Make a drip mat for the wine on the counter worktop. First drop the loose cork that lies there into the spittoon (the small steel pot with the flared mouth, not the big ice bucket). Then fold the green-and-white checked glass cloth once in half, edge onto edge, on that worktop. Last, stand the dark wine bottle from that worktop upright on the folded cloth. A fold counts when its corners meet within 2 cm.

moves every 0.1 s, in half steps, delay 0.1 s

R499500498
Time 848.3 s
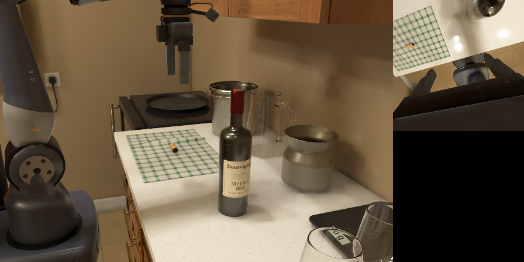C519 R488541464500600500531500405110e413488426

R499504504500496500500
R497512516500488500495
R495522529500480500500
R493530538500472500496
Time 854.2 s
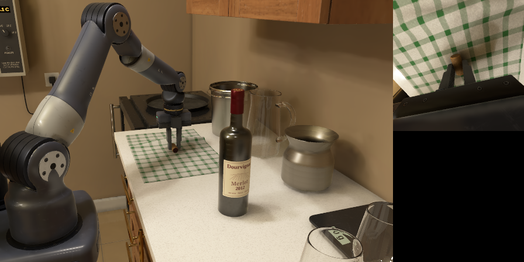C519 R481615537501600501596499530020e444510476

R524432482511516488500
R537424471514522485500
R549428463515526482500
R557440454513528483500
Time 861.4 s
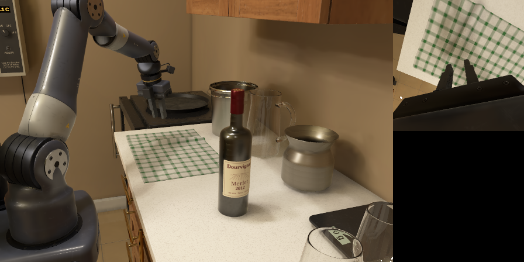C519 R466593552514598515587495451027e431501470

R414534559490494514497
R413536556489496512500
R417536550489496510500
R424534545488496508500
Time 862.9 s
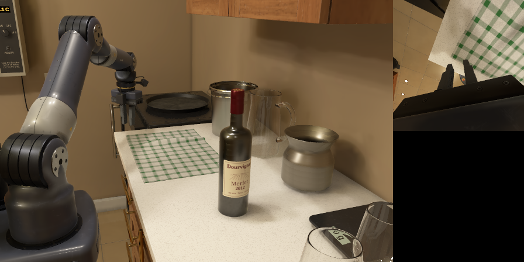C519 R436606572500600500590500456024e424519493

hold
hold
R496512501
R496528506
R496538506
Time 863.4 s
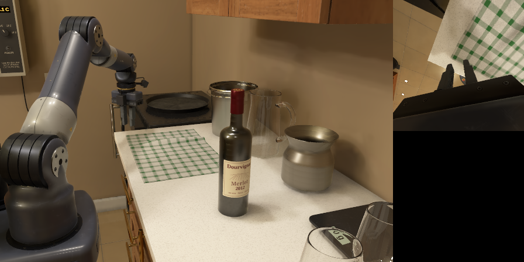C519 R436609573500600500590500456024e424520495

R497536505
R499532503
R500524500
R499514498
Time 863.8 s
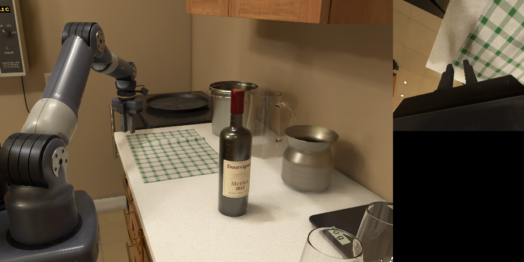C519 R435616574500600500590500456024e424523497

hold
R499498498
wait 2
R499500498
R499502498
R501504497
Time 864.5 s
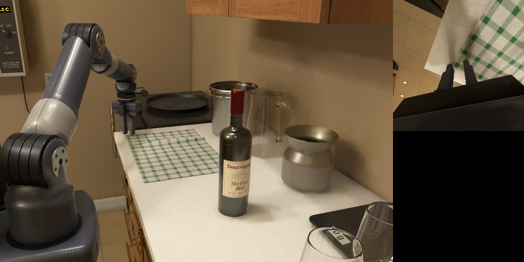C519 R435617574500600500590500456024e424524497

R501504497
hold
R499502496
R503504495
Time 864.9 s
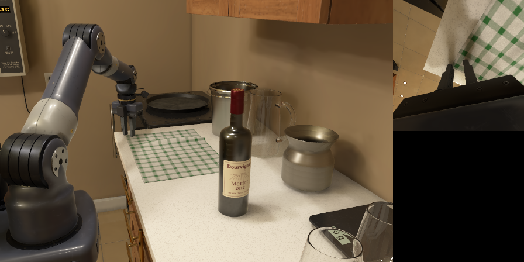C519 R435618574500600500590500456024e424524498

R506504494500500500492
R509500495
R509500495500500500492
R506502494500500500493
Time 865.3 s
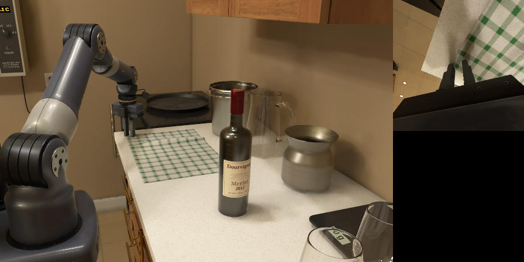C519 R436618573500600500590500456016e425524497

R506502494
R505502496500500500497
R503502497
R501502497500500500497
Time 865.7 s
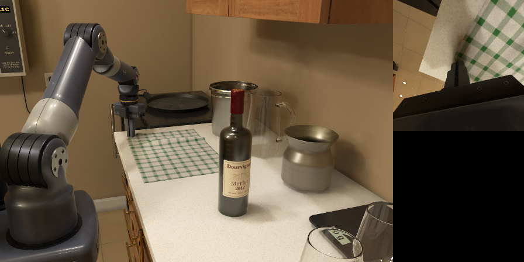C519 R438619573500600500590500456002e425524497

hold
hold
R502482493500502500500
R505458488500504500500
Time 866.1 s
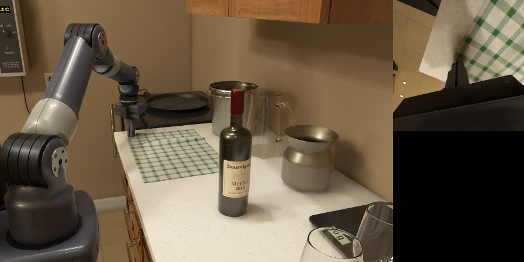C519 R438617572500600500589500455002e425523497

R506432479502508499500
R509418468502514499500
R514414453502520499500
R519420441501526502500
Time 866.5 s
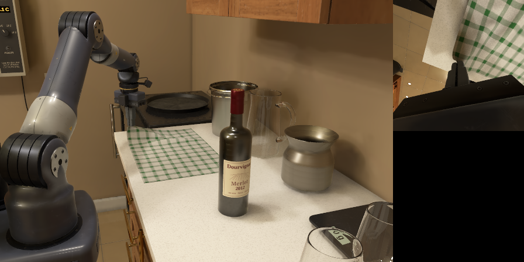C519 R440601566500600502584501446002e425513487

R521432434503530501500
R521442430503534501500
R523452427503534501500
R523462427503534501500
